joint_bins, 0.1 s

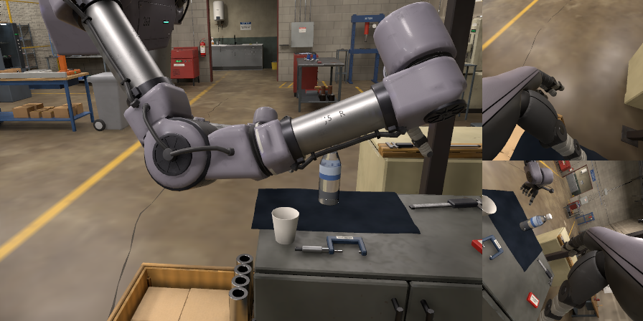R joints 29 21 82 -107 91 79, 560 -180 340, 47 27 -84, -21 96 19, 96, tips 15 -12 123, 26 105 124, 5 106 125, -16 106 122, -40 102 103. L joints -14 0 98 -30 -83 146, 335 377 53, 50 8 -86, 62 -73 29, 96, tips 15 13 123, 26 -105 124, 5 -106 125, -16 -106 122, -40 -102 103. Torso joints 798. Base. Camera 357 -810 515, -12 93 -34, 99 12 -3

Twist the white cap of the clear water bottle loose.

131 122 126 118 135 129 255 128 128 128 128 128 128 128 128 128 128 128 128 128 128 128 128 128 128 128 128 128 255 128 128 128 128 128 128 128 128 128 128 128 128 128 128 128 128 128 128 128
